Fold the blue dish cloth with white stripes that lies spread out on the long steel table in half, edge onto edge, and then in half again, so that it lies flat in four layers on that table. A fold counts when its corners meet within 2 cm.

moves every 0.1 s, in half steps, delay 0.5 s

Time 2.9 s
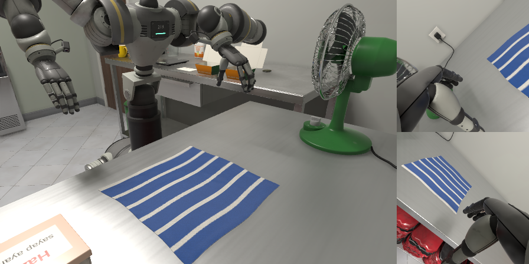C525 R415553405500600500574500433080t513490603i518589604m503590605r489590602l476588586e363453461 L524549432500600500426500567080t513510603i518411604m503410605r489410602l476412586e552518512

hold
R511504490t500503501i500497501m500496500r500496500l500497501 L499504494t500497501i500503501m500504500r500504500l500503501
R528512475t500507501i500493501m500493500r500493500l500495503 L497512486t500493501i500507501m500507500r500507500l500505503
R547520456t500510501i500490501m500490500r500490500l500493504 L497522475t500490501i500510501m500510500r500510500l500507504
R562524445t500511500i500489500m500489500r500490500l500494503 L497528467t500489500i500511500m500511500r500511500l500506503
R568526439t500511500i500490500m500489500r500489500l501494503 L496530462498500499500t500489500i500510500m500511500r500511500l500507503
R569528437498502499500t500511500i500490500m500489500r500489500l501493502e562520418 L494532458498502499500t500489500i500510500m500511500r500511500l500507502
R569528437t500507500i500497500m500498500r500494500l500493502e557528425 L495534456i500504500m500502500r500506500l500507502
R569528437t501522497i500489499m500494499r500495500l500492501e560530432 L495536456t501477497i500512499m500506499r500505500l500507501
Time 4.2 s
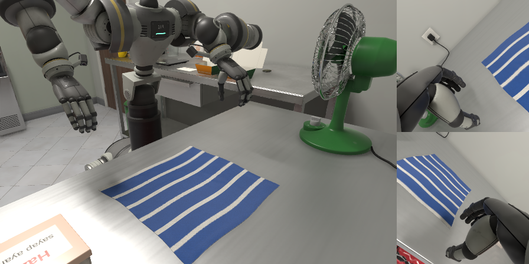C525 R436561386500600500573500432050t513508605i518570606m503571605r490571602l477573592e384456434 L523559420500600500426500568049t513491605i518430606m503429605r490430602l477426591e546522505

R569528437l500501499e562540459 L495536456i500499500
R570526435498500499500t500498500l500502499 L496534457498500499500
R568526439l500501500 L495530463
R563526443497502498500 L493526470498502499500
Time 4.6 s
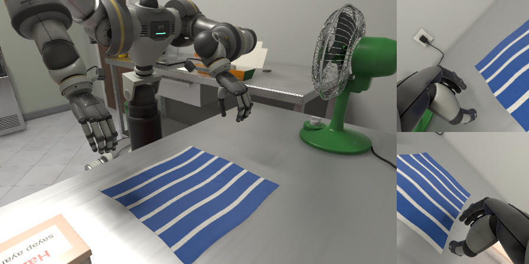C525 R451568373501600500573499432040t513515604i518567605m503569605r490569602l477569593e398463421 L521566410501600499427501568040t513485604i518433605m503431605r490432602l477430592e540525499

R555522452 L496520476
R542516465 L497516482
R523508479 L499508490
R508502491 L498502496
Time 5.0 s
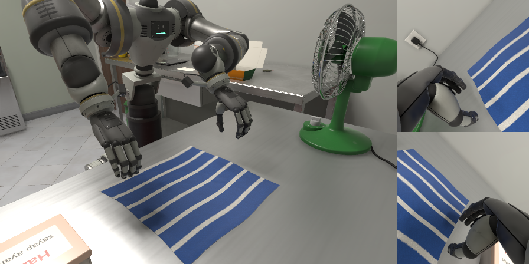C525 R466574359501600499573499432044t513511604i518568605m503568605r490568602l477570592e412473413 L520574401501600499427502568044t513489604i518432605m503432605r490432602l477430592e531528493

hold
L500500500
hold
R500512500 L500512500
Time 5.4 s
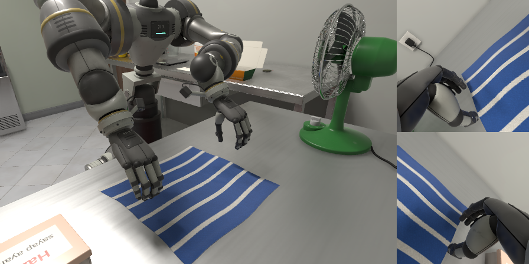C525 R475577351502600498572498431044t513511604i518568605m503568605r490568602l477570592e420480409 L520577397502600498428502569044t513489604i518432605m503432605r490432602l477430592e527529490

R499532502 L500530500
R497546501 L500546500
R498550499 L500550500
R500544500 L500544500
R500536500 L500536500e492510497
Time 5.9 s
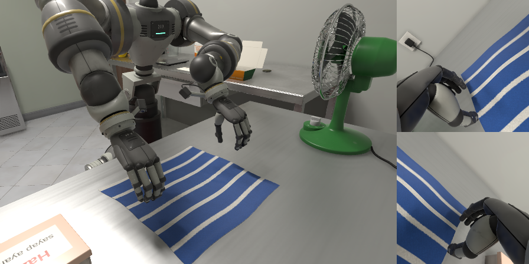C525 R475577350502600498572497431044t513511604i518568605m503568605r490568602l477570592e420481409 L520577397502600498428503569044t513489604i518432605m503432605r490432602l477430592e527530490

R500530500 L498530499
R500526500 L500524500
R500514500 L500516500
R499508502
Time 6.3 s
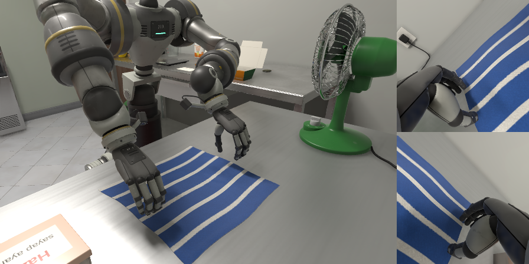C525 R475587350502600498572498431044t513511604i518568605m503568605r490568602l477570592e421489406 L520587397502600498428502569044t513489604i518432605m503432605r490432602l477430592e525535490

hold
hold
hold
Rt501504500i500496500m500496500r500496500l500497500 Lt500496500i500504500m500504500r500504500l500504500
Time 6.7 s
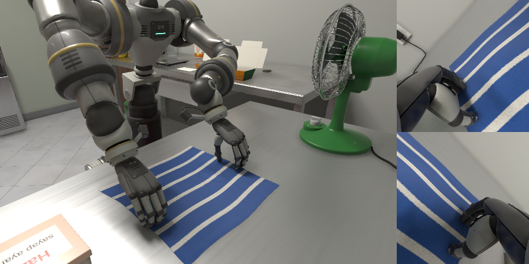C525 R475592350502600498572497431045t512510604i518568605m503568605r490568602l477570592e421492405 L519593397502600498428503569044t513489604i518432605m503432605r490432602l477430592e523536490

R499504502t501505500i500495500m500495500r500495500l500496500 Lt500495500i500505500m500505500r500505500l500505500
Rr500495500l500496500 Li500505500r500505500
Rt500505500i500495500m500495500r500495500l500496500 Li500505500m500505500r500505500l500505500
Ri500495500m500495500r500495500l500496500 Lt500496500i500505500m500505500r500505500l500505500
Rt500504500r500495500l500496500 Lt500496500i500505500r500505500l500505500
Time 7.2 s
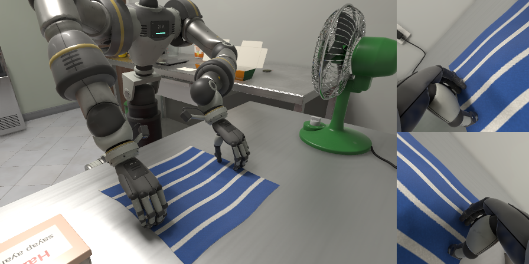C525 R475592350502600498572498431045t512510604i518568605m503568605r490568602l477570592e421493405 L519593397501600498428502569044t513489604i518432605m503432605r490432602l477430592e523536490

R499504497t501504500i500495500m500495500r500495500l500495500 Lt500496500i500505500m500505500r500505500l500505500
Rt501504500i500495500m500495500r500495500l500495500 Lt500496500i500505500m500505500r500505500l500505500
Rt500504500r500495500l500495500 Lt500496500i500505500r500505500l500505500
Rt500504500i500495500m500495500r500495500l500495500 Lt500496500i500505500m500505500r500505500l500505500
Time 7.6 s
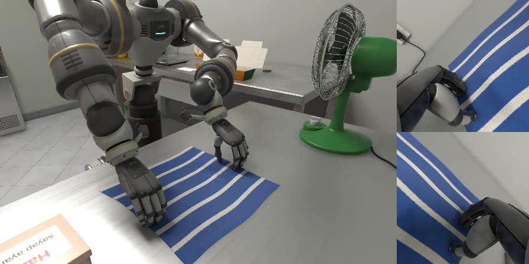C525 R475592351501600498572498431035t512514604i518562605m503562605r490562602l477565592e421492405 L519593397501600498428502569035t512486604i518439605m504438605r490438602l477437592e523536490

Rt500504500i500495500m500495500r500495500l500495500 Lt500495500i500505500m500505500r500505500l500505500
Rt500505500i500495500m500495500r500495500l500494500 Li500506500m500505500r500505500l500505500
Ri500495500m500495500r500495500l501494500 Lt500495500i500506500m500505500r500505500l500505500
Rt500505500i500495500m500495500r500494500l501494500 Lt500495500i500506500m500505500r500505500l500505500
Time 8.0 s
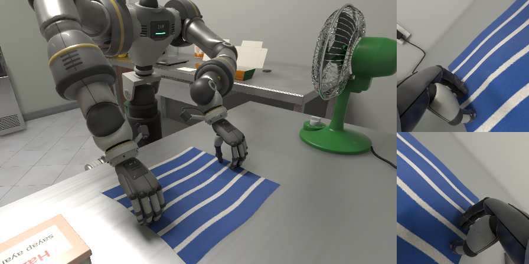C525 R475592350502600498572497431026t512517604i518556605m503556605r490556602l476559592e421492405 L519593397501600498428502569026t512484604i518445605m504444605r490445602l477443592e523536490

Rt500505500i500495500m500495500r500494500l500494500 Lt500495500i500506499m500505500r500505500l500505500
Rt500505500i500495500m500495500r500494500l500494500 Lt500495500i500506499m500505500r500505500l500506500
Rt500505500i500495500m500495500r500494500l500494500 Lt500495500i500506499m500505500r500506500l500506500
Rt500505500i500494499m500495500r500494500l500494500 Lt500495500m500505500r500506500l500506500
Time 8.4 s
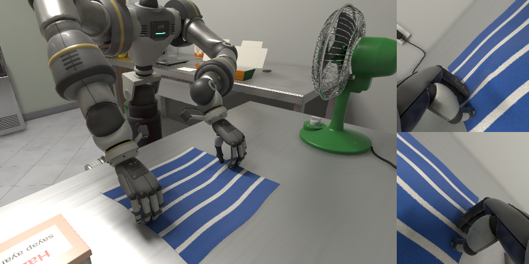C525 R475592350502600498572497431016t512521604i518550605m504550605r490550602l476553592e421492405 L519593397501600498428502569017t512480604i518451606m504450605r490450602l477449592e523536490

Rt500505500i500494498m500495500 Lt500495500i500504499m500505500
Rt500505500m500496500 Lt500495500m500504500
Rt500506500 Lt500494500
Rt500505499i499498500m500498499 Lt500495499
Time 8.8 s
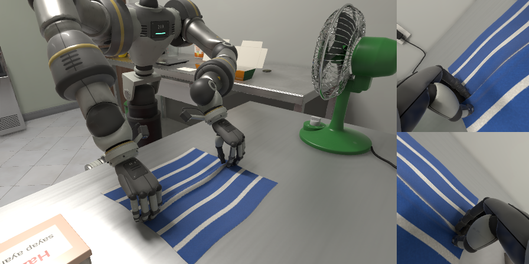C525 R475592350502600498572497431004t512527604i518544606m504544605r490542603l477544592e421492405 L519593397502600498428503569003t512474604i518458605m504457605r490457603l477456592e523536490

Rt501511496i499495498m500497498 Lt501490497i499505498m500503498
Ri499494498m500496498 Lt501489497i499506498m500504498
Rt501511497
hold
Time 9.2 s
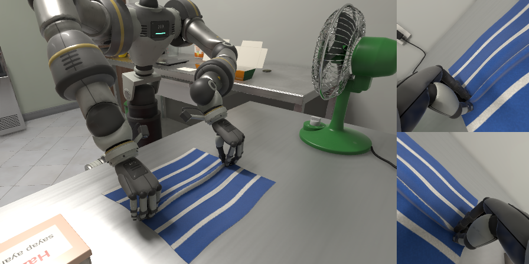C525 R475592350502600498572497431000t512529605i518541605m503540606r490538603l476540592e421492405 L519592397502600498428503569000t512472605i518460605m503460606r490461603l477460592e523536490

Rt501511497r500501500
Rt501504498i500503500m500505500r499508501l498506501
Rt500491500i500516502m500515501r499519501l498519502
Rt500482500i500525501m500524501r498529501l500525500
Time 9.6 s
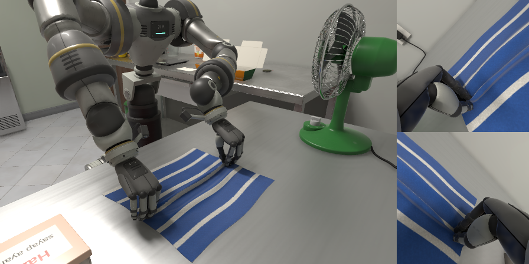C525 R475592350502600498572497431000t512530605i518540605m503539605r490538603l476540592e421492405 L519592397502600498428503569000t513471605i518461605m503461605r490462602l477460592e523536490

Rt500480500i500524501m501526500r500520500
R499506502t500482499i500521498m501519499r502509498l503513498
Rt500491499i500515496r502505498l502507499
Rt500493499i500507497m500502499r501504499l501504499
Ri500500499m500499500
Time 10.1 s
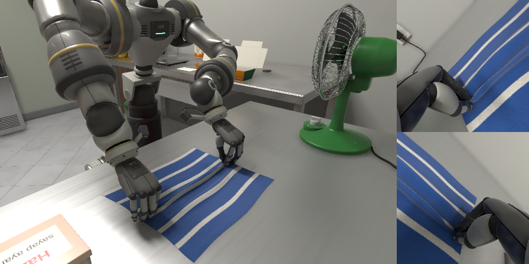C525 R475592350502600498572497431005t513528604i518546607m503547605r489549604l474551594e421492405 L519592397502600498428503569000t513471605i518461605m503462605r490462602l477460592e523536490

Ri500497501
Rt500499500
Rt500506501i500498501r500497500l500497500
Rt501513500i500496500m500498500r500496500l500496500
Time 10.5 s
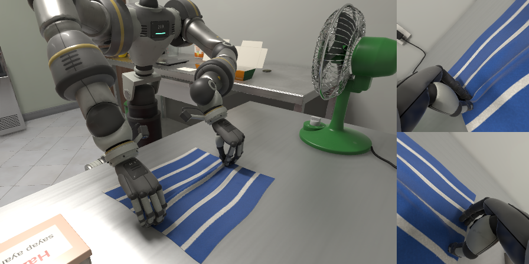C525 R475592350502600498572497431047t513510604i518570605m504569605r490566602l477569592e421493405 L519592397502600498428503569000t513471605i518461605m503462605r490462602l477460592e523536490

Rt501517499i500493500m500497500r500496500l500496500
Rt501512499i500495500r500497500l500497500
Ri500496500m500496500r500495500l500496500
Rt499500500i500498500m500496500r500494500l500495500
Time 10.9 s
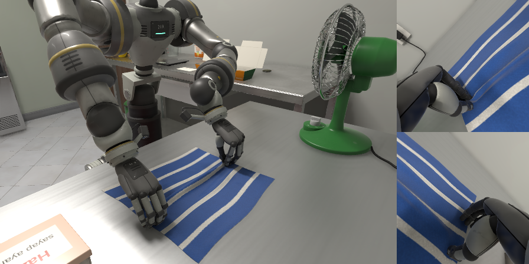C525 R475593351502600498572497431047t513508604i518568605m504568605r490568602l477570591e421492405 L519592397502600498428503569000t513471605i518461605m503462605r490462602l477460592e523536490

Rl500495500
Ri500499500m500497500r500497500
Rt500498501r500498500l500498500
R501498498l500498500
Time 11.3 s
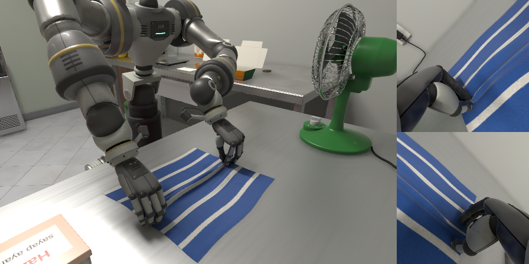C525 R475593351502600498572497431028t514523603i517562605m504565605r490564602l477565591e421493405 L519592397502600498428503569000t513471605i518461605m503462605r490462602l477460592e523536490

R501490498t500498501r500498500
R502486497t500496501r500501500l500501500
R506486494502500501500t500493500i500504500m500504500r500508500l500508500
R510494492t500490500i500507500m500507500r500511500l500511500
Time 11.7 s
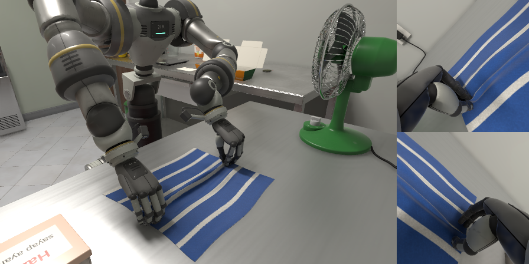C525 R475593351502600498572497431025t513523603i517561605m504561605r490558602l477559591e421493405 L519592397502600498428503569000t513471605i518461605m503462605r490462602l477460592e523536490

R512502489r500510500
R509510494r500505500l500505500
R505514496
R501514498
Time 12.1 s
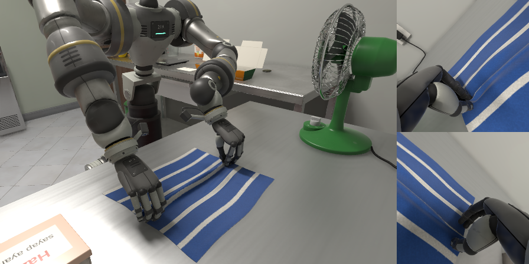C525 R475590350501600498572498431030t513519604i517561605m504561605r490559602l477560592e421491406 L519592397502600498428503569000t513471605i518461605m503462605r490462602l477460592e523536490

R500514500
hold
R500506500
hold
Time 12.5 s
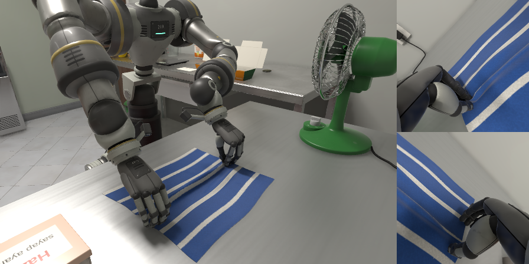C525 R477591349501600499572498431043t513511604i517567605m504567605r490568602l476570592e423493405 L519592397502600498428503569000t513471605i518461605m503462605r490462602l477460592e523536490

hold
R498494499t500503500i500498500m500498500r500497500l500497500
R498484499t500505500i500495500m500495500r500495500l500495500
R500482500t500505500l500495500
Rt500505500i500495500m500496500r500495500l500495500
R500498500i500496500m500496500r500495500l500495500
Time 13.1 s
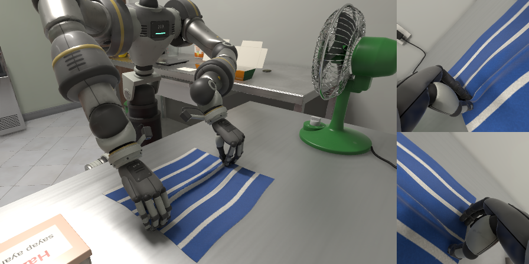C525 R477593349501600499572498431044t512511604i517567605m504567605r490568602l476570592e423494405 L519592397502600498428503569000t513471605i518461605m503462605r490462602l477460592e523536490

Rt500504500i500496500m500496500
R500504500t500506499m500499500
R500508500t502524493i500488497m500494498
R501512498t500500501i500500501m500499500
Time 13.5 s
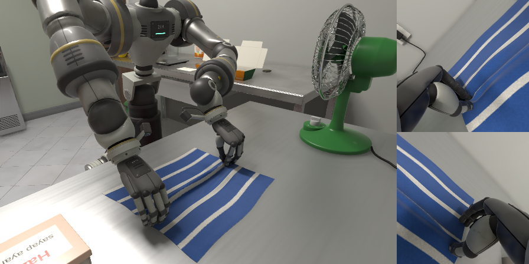C525 R477590349501600499572498431035t513515604i517563605m504563605r490563602l476565592e423491406 L519592397502600498428503569000t513471605i518461605m503462605r490462602l477460592e523536490

R501514498t501507499i500495500m500497500r500498500l501497500
R500514500t499488503i500506501m500502501r500501500l501500500
R500512500i500503500r500501500
Rl500502500
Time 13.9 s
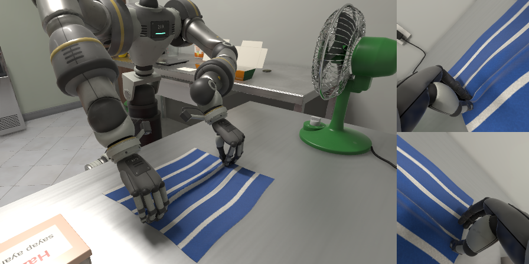C525 R477590349501600499572498431026t513521604i517559605m504560605r490559602l476561592e423491406 L519592397502600498428503569000t513471605i518461605m503462605r490462602l477460592e523536490

R500506500t500494501
Rt500495501
Rt500495501
Rt500495501
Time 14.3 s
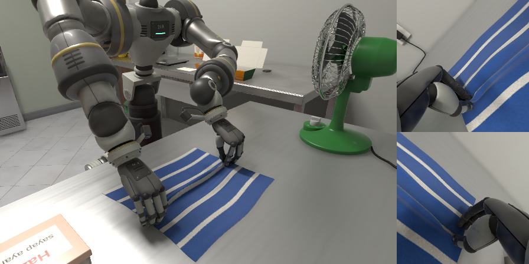C525 R477592349501600499572498431018t513526603i517556605m504557605r490559602l477560592e423493405 L519592397502600498428503569000t513471605i518461605m503462605r490462602l477460592e523536490

Rt500495501
R496508502502500501500t500491501i500504500m500504500r500503500l500504500
R495508504t500486500i500508500m500508500r500507500l500507500
R492510505t500481500i500510500m500510500r500510500l500508500
R491510506t501480499i500509500m500509500r500509500l500507500
R490510508t501484499
R492508509498500499500l500503500
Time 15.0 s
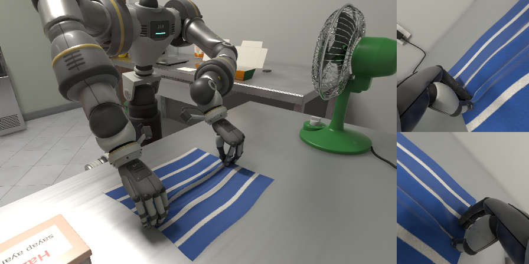C525 R477592349501600499572498431025t512521604i517558605m504559605r490560602l477561592e423493405 L519592397502600498428503569000t513471605i518461605m503462605r490462602l477460592e523536490

R493508507t500498500i500499500m500499500r500500499
R493508503499500497500t501516501i500493500m500496500r500496500l500497500
Rt502532498i500485498m500493499r500493500l500494500
R497508501498500499500t503545491i500480496m500490498
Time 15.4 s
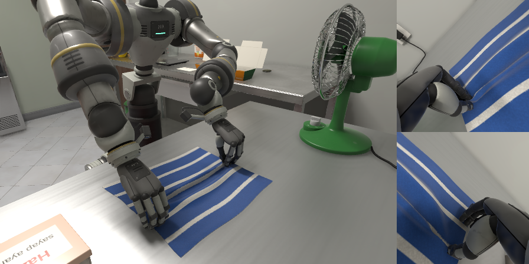C525 R476592350501600499572499431053t512504604i518569605m504569605r490570602l477570592e422493405 L519592397502600498428503569000t513471605i518461605m503462605r490462602l477460592e523536490

Rt499500500i500507500m500504500r500504500l500504500
Rt499482502i500514502m500507501
Rt498469503m500510502
Rt499475501i500507501
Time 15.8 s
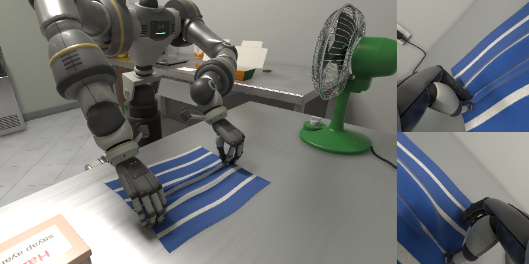C525 R475592351502600499572498431053t513502604i518567605m504568605r490569602l477570592e420492405 L519592397502600498428503569000t513471605i518461605m503462605r490462602l477460592e523536490

Rt500482499i500502500m500501500
Rt500488499
Rt500494499
Rt500499500
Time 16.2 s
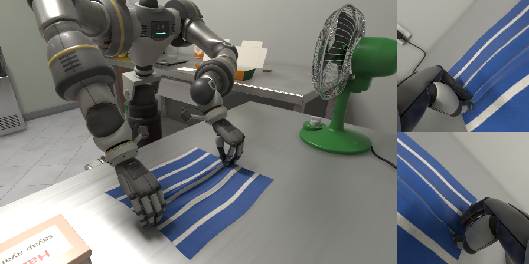C525 R475592351502600497572496431038t513518604i518568605m504569605r490570602l477572592e420492405 L519592397502600498428503569000t513471605i518461605m503462605r490462602l477460592e523536490

Rt501503501
Rt501505501
Rt501507501
Rt501508501
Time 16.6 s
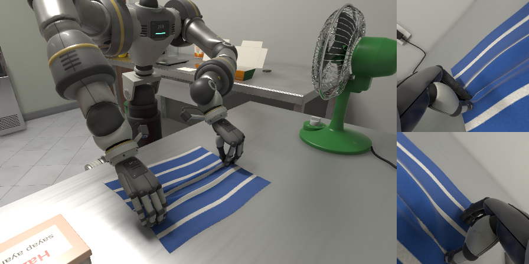C525 R475593351502600498572497431062t512497603i518571605m504571605r490571602l477573592e421492405 L519592397502600498428503569000t513471605i518461605m503462605r490462602l477460592e523536490

R498506499t500504501i500498500m500498501r500498500l500498500
R498496499t500507500i500496500m500495500r500495500l500496500
R500486500t500510500i500495500l500496500
R502478504t500511500i500496500m500496500r500496500l500497500
R505476510500502500500t500508500i500495499m500497499r500495500l500495500
R507484519502508501500t500501500i500499500m499500500
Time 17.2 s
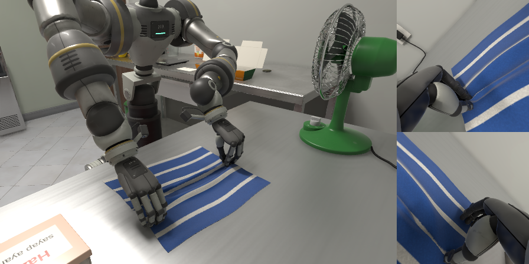C525 R475592351502600498572497431058t513500604i518571605m504571605r490571602l477572592e421492405 L519592397502600498428503569000t513471605i518461605m503462605r490462602l477460592e523536490

R507490526502512501500t500501500m499500500r500501500l500501500
R508494529502512501500t500510499i500496500m500498500r500502500l500502500
R507496526502510501500t500501500i500501500m501500500
R508496521502508501500t500501500i500501500e513482509
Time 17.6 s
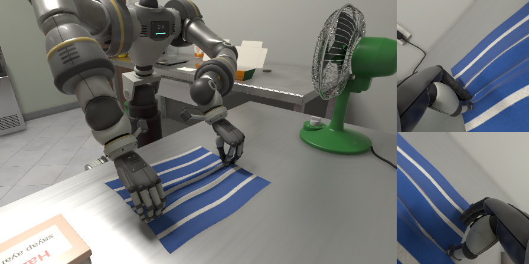C525 R475588352502600498572497431042t513511604i518565605m504566605r490566602l477567592e421488407 L519592397502600498428503569000t513471605i518461605m503462605r490462602l477460592e523536490

R504498517t500497500m500501500e507490504
R502500508500502500500e505494503
Rt500499500e502498501
hold
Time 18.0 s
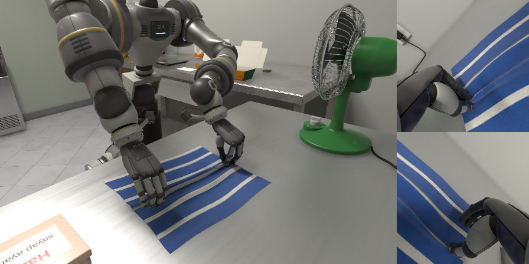C525 R477586358501600499566498425034t513517604i518563605m503564605r490566602l477567592e427481409 L519592397502600498428503569000t513471605i518461605m503462605r490462602l477460592e523536490

hold
hold
hold
R501502498
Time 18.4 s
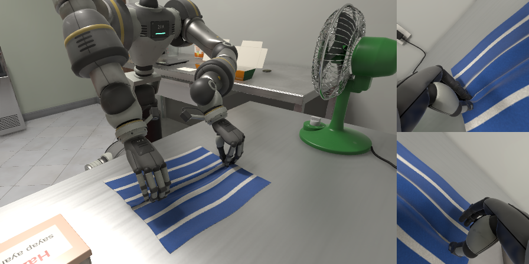C525 R477586360501600499564498423039t513514604i518565605m503565605r490566602l477567592e427480410 L519592397502600498428503569000t513471605i518461605m503462605r490462602l477460592e523536490

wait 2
R491514499i500499500r500499500
R482526498t500501500r500498500l500498500
R485528497502498501500t501510499i500495499m500498500e479526489
R494526498t500501500i500499500m500499500l501500500
R498522499500500500500t500505500i500497500m500498500l500499500
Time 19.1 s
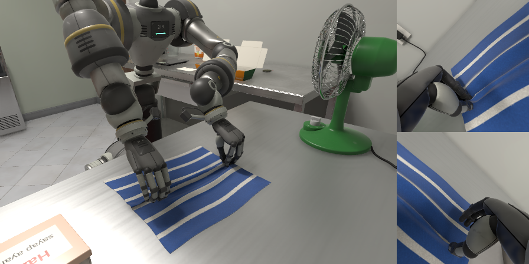C525 R477586360501600499564498423039t512513604i518565605m503565605r490566602l477567592e427480410 L519592397502600498428503569000t513471605i518461605m503462605r490462602l477460592e523536490

R500520500t500497500i500501500
Rt500498500
Ri500501500
Rt500498501 L502508501
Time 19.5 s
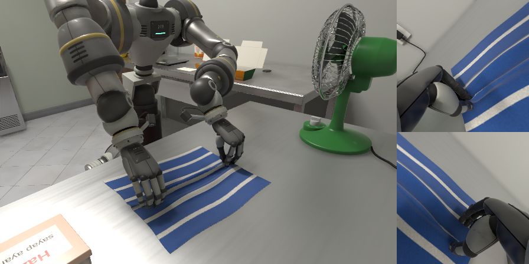C525 R474591360501600499565499424032t513518604i518562605m503564605r490564602l477566592e424484408 L519592397502600498428503569000t513471605i518461605m503462605r490462602l477460592e523536490

Rt500498501
Rt500499501i500499500m500499500r500498500l500499500
R498508499t500503500i500496500m500496500r500495500l500496500
R501508498t500504500r500495500
R502508497i500496500m500496500r500495500l501496500
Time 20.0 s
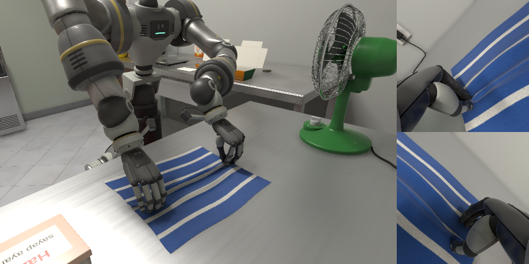C525 R475593360501600499565499424033t512517604i518563605m503563605r490564602l476565592e424486407 L519592397502600498428503569000t513471605i518461605m503462605r490462602l477460592e523536490

R503508495t501504500i500496500m500496500r500495500l501495500
R503508495t501504500i500496500m500496500r500495500l500495500
R502508497i500496500m500496500r500495500l500495500
R502508497t500504500i500496500m500496500r500495500l500495500
R503508495t500504500i500496500m500496500r500495500l500494500
R503508495t500504500i500496500m500496500r500495500l500494500
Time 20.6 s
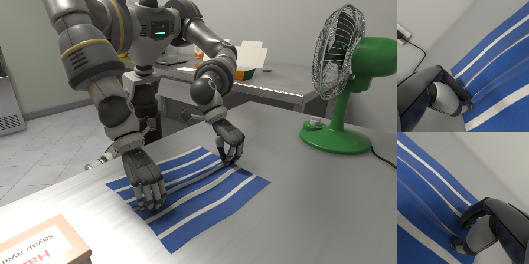C525 R475593360501600499565499424027t512519604i518559605m503559605r490558602l477560592e425486407 L519592397502600498428503569000t513471605i518461605m503462605r490462602l477460592e523536490

R503508495t501505500i500496500m500496500r500495500l500494500
R503508495i500496500m500496500r500495500l500494500
R502508497t501505500i500495500m500496500r500495500l500494500
R502508497502500501500t500505500i500495500m500495500r500495500l500494500
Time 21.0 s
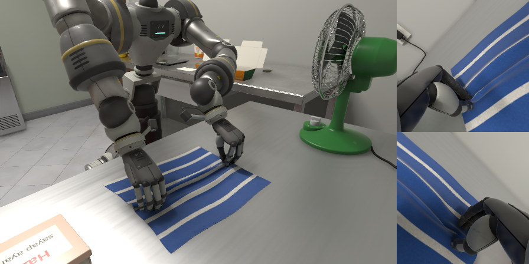C525 R476593359501600499565499424020t512521604i518554605m503554605r490552602l477554592e426487407 L519592397502600498428503569000t513471605i518461605m503462605r490462602l477460592e523536490

R503508495i500495500m500495500r500494500l501494500
Rt500505500i500495500m500495500r500494500
R502508497t500505500i500495500m500495500
Rt500505500i500495499m500495500
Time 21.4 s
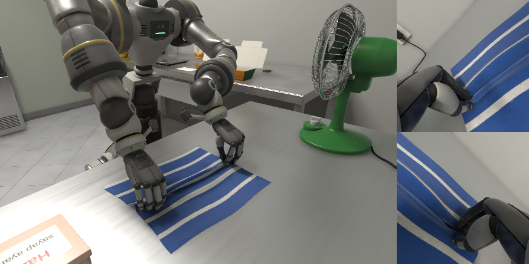C525 R476593358501600499565499424011t512526604i518549605m503549605r490546602l476547592e426487407 L519592397502600498428503569000t513471605i518461605m503462605r490462602l477460592e523536490

Rt501502500i500495499m500495500
Rt501507498m500498499
Rt501512496i499494497m500497498
Ri499494498
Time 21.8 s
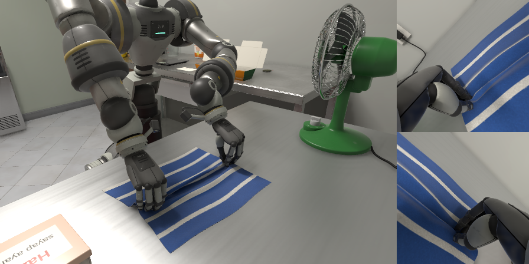C525 R477592357501600500565499424001t512530605i518544606m503543605r490539603l477540592e427487407 L519592397502600498428503569000t513471605i518461605m503462605r490462602l477460592e523536490

hold
hold
R498506499 L502504501
R500486500 L501484503
R501460498500498500500 L499460502
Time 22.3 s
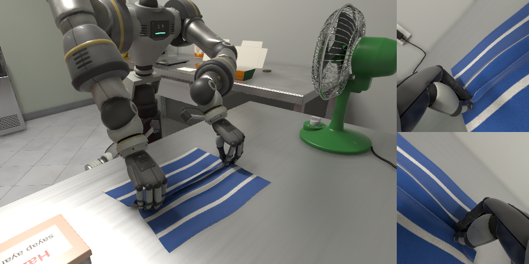C525 R477592357501600500565499424000t512530605i518542605m503541606r490538603l477540592e428487407 L519592397502600498428503569000t513471605i518461605m503462605r490462602l477460592e523536490

R505432496498494499500 L499432502
R508420495498492499500 L499420502
R511418490500492500500 L502418497e515456495
R511420486500492500500 L507420493e510452492
